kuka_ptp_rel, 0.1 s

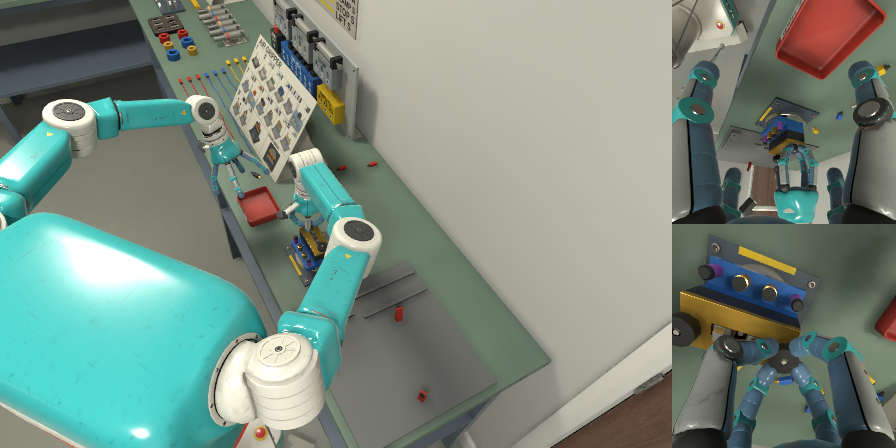R joints 73 14 -68 50 73 -83 24, 553 -67 106, 0 0 -100, 91 42 1, 18, tips 0 -15 122, 15 0 121, 0 16 122, -17 0 122. L joints 80 37 -87 58 -58 65 61, 568 137 167, -8 -44 -90, 81 49 -32, 126, tips 0 73 123, 73 0 123, 0 -73 123, -73 0 123. Torso joints 580. Base. Camera -145 -409 1057, 59 22 -77, 39 -92 3

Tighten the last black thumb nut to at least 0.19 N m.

R: PTP_REL {A1 -0.03, A2 -0.07, A3 0.10, A4 -0.23, A5 -0.06, A6 0.05, A7 1.00}
R: GRIP(3.3)
L: PTP_REL {A1 0.00, A2 -0.20, A3 0.02, A4 -0.38, A5 0.05, A6 0.14, A7 -0.15}
